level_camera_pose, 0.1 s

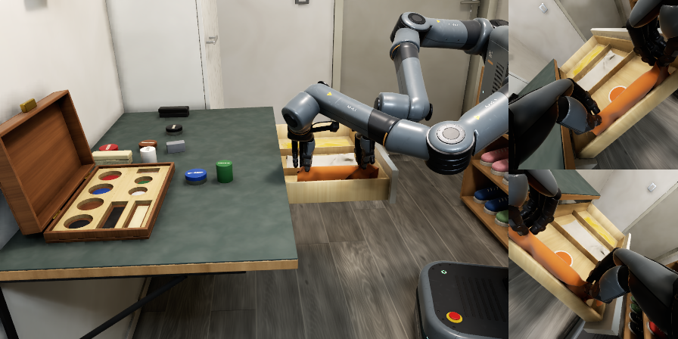R 294 515 1150, 0 100 0, -13 0 99, 0, tips 20 40 123, 24 56 125, 6 54 123, -14 60 121. L 128 515 1149, 0 100 0, -11 0 -99, 0, tips 20 -40 123, 24 -56 124, 6 -55 123, -14 -59 121. Base. Camera 1296, -2 41 91, 100 4 0
R574629538500600500487500599000t500500500i500500500m500500500r500500500 L532629537500600500489500401000t500500500i500500500m500500500r500500500 B500500500

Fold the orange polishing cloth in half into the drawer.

R573631538500600499487501599000t501504499i499497498m500499500 L532631537500600499489499401000t501496499i499503499m500501500
